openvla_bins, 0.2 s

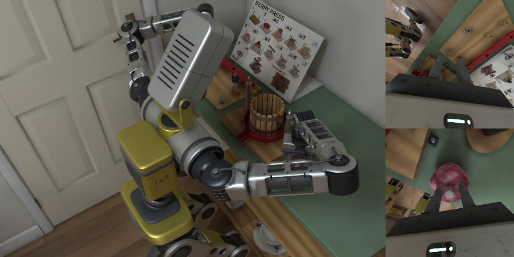R 361 121 1386, 9 69 72, 96 12 -24, 42. L 64 -272 1609, 9 69 72, 48 -66 57, 32. Base. Camera 1198, -9 -69 -72

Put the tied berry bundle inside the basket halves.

128 128 128 128 128 128 5 128 128 128 128 128 128 75 128 128 128
